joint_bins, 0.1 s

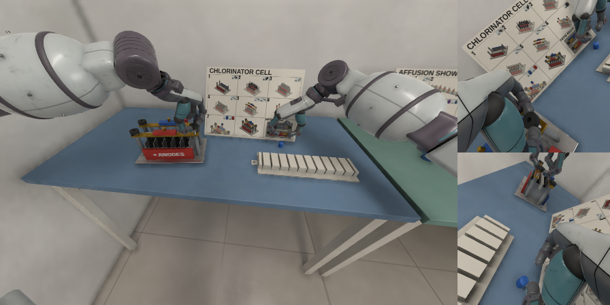R joints 118 24 -73 72 109 -79 -57, 834 15 56, 1 0 -100, -20 98 0, 19, tips 25 31 133, 25 86 135, 9 54 93. L joints 135 78 -87 129 72 -73 49, 644 319 129, -1 0 -100, -100 9 1, 13, tips 24 -34 133, 27 -80 136, 9 -55 79. Torso joints 278. Camera 257 31 416, 71 28 -65, 37 -93 0

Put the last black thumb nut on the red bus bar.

128 128 128 128 128 128 128 41 128 128 128 128 128 128 128 128 128 128 128 128 128 128 128 128 0 128 128 128 128 128 128 128 128 128 128
